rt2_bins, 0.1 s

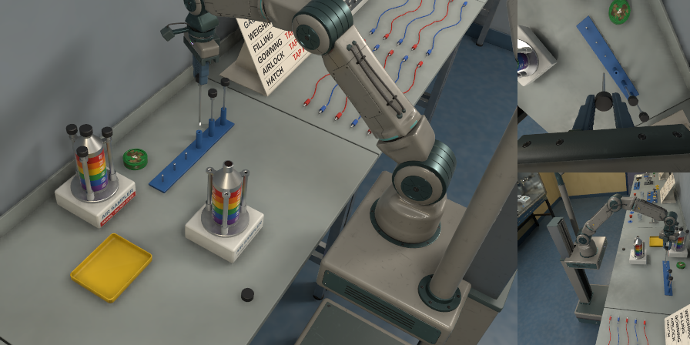R 680 -51 302, 0 0 -100, 87 -49 0, 25. Base. Camera -51 996 1249, 32 -63 -71, -85 -52 8

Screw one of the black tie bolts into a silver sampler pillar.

0 124 133 131 128 127 139 255 128 128 128
